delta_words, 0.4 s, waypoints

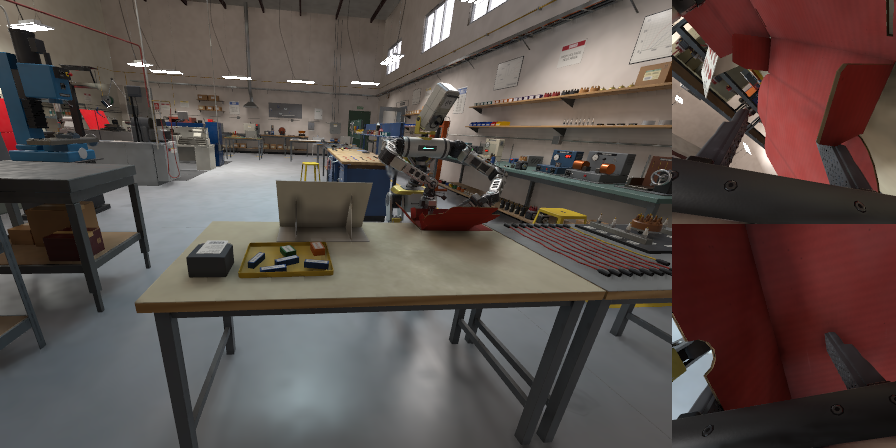R 540 471 1540, 0 100 -3, 10 -3 -99, 83. L 688 376 1388, -84 32 -44, 54 60 -59, 72. Base. Camera 485, 1 32 95, 100 -5 0

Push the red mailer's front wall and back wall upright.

R down 7 near 3 tipaway 1 close 7 L left 2 down 1 away 27 tipnear 8 cw 3 tipleft 1 open 1 B500500500
